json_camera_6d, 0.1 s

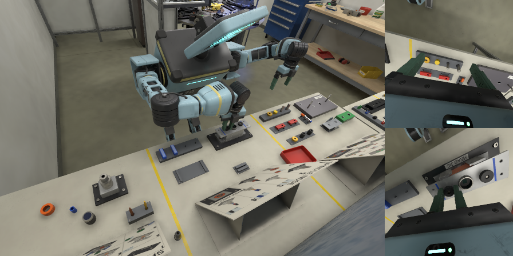R 169 -3 897, -8 67 74, 96 -14 24, 23. L 502 -248 1066, -9 68 73, 87 -29 38, 110. Base. Camera 734, 8 -68 -73
{"right": {"position": [0.169, -0.003, 0.897], "rotation": [-0.265, -0.727, 0.634, 0.961, -0.142, 0.239], "gripper": 0.023}, "left": {"position": [0.502, -0.248, 1.066], "rotation": [-0.476, -0.669, 0.571, 0.875, -0.294, 0.385], "gripper": 0.110}, "base": [0.000, 0.000, 0.000]}

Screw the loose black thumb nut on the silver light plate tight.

{"right": {"position": [0.168, -0.003, 0.897], "rotation": [0.242, -0.703, 0.669, 0.967, 0.233, -0.106], "gripper": 0.015}, "left": {"position": [0.502, -0.248, 1.067], "rotation": [-0.476, -0.670, 0.570, 0.875, -0.294, 0.385], "gripper": 0.110}, "base": [0.000, 0.000, 0.000]}
